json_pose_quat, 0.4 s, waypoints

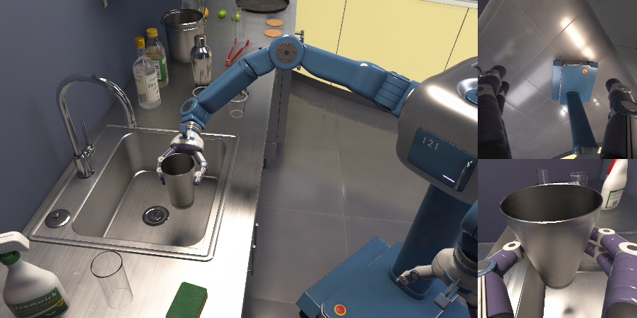R 699 -412 121, 68 69 -26, 71 -70 0, 70, tips 0 -46 145, 12 41 147, -12 40 146. L 547 225 204, 0 0 -100, 0 -100 0, 126, tips 0 75 145, 12 -74 147, -12 -74 147. Camera 1025 277 837, -46 -60 -65, -80 60 0
{"right": {"position": [0.699, -0.412, 0.121], "rotation": [0.237, -0.731, -0.306, -0.562], "gripper": 0.070, "thumb": [0.000, -0.046, 0.145], "index": [0.012, 0.041, 0.147], "middle": [-0.012, 0.040, 0.146]}, "left": {"position": [0.547, 0.225, 0.204], "rotation": [0.000, -1.000, 0.000, 0.002], "gripper": 0.126, "thumb": [0.000, 0.075, 0.145], "index": [0.012, -0.074, 0.147], "middle": [-0.012, -0.074, 0.147]}}

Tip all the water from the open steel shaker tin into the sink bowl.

{"right": {"position": [0.698, -0.411, 0.122], "gripper": 0.055, "thumb": [0.000, -0.018, 0.140], "index": [0.012, 0.019, 0.143], "middle": [-0.012, 0.019, 0.143]}, "left": {"position": [0.546, 0.225, 0.204], "rotation": [0.000, -1.000, 0.000, 0.001]}}
